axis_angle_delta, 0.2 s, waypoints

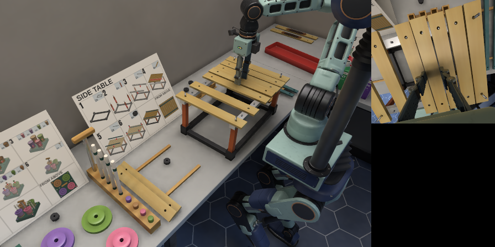R 334 -4 219, 0 0 -100, 5 -100 0, 40. Base. Camera -172 908 880, 49 -55 -67, -75 -67 0

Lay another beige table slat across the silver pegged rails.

position: 0.0 0.0 -0.1; rotation: -0.40 0.64 0.66 0.1; gripper: 5.5
